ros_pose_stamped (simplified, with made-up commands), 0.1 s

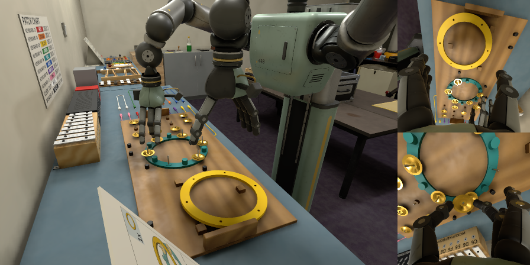R 598 2 920, 1 2 -100, 46 89 3, 38, tips 0 -29 145, 23 81 144, 0 26 147, -23 80 144. L 510 281 1013, 0 0 -100, 100 0 0, 126, tips 0 76 145, 23 -74 147, 0 -74 147, -23 -74 147. Base. Camera 769 685 1239, -39 -81 -43, -90 44 0
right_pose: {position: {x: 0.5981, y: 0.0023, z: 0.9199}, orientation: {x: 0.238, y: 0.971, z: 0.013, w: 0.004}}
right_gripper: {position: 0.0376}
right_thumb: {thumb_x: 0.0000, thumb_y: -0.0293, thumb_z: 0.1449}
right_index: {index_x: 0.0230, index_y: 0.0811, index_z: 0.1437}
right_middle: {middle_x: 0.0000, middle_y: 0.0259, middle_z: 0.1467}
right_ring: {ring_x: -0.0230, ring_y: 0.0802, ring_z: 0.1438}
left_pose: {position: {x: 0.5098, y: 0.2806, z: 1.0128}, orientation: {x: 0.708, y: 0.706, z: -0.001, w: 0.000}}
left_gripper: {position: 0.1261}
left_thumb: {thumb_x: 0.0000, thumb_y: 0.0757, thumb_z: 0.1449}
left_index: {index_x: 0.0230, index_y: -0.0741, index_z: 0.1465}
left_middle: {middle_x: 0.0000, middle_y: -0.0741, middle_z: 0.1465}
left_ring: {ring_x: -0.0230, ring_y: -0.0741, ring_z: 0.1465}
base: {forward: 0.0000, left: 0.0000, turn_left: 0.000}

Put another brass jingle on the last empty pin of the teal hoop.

right_pose: {position: {x: 0.5956, y: 0.0401, z: 0.9219}, orientation: {x: 0.223, y: 0.975, z: 0.018, w: 0.004}}
right_gripper: {position: 0.0230}
right_thumb: {thumb_x: 0.0000, thumb_y: -0.0224, thumb_z: 0.1431}
right_middle: {middle_x: 0.0000, middle_y: 0.0159, middle_z: 0.1443}
right_ring: {ring_x: -0.0230, ring_y: 0.0811, ring_z: 0.1436}
left_pose: {position: {x: 0.5098, y: 0.2805, z: 1.0130}, orientation: {x: 0.708, y: 0.706, z: -0.001, w: 0.000}}
